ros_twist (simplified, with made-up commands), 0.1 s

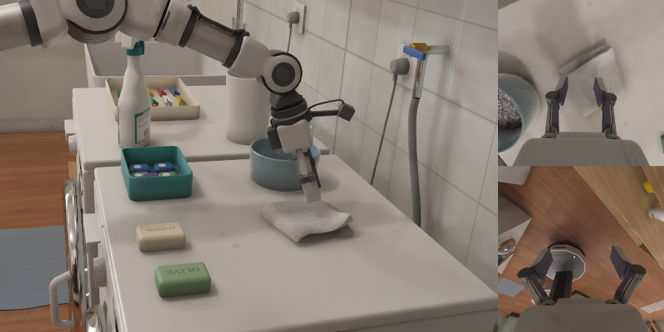R 679 -247 10, 0 0 -100, 0 -100 0, 96. L 597 760 61, 34 13 -93, 37 -93 1, 46. Camera 948 -196 502, -42 83 -37, 88 47 6

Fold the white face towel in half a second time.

right_twist: {linear: {x: 0.000, y: 0.000, z: 0.000}, angular: {x: 0.00, y: 0.00, z: 0.00}}
right_gripper: {position: 0.096}
left_twist: {linear: {x: -0.012, y: 0.059, z: 0.000}, angular: {x: 0.05, y: -0.12, z: -0.49}}
left_gripper: {position: 0.046}
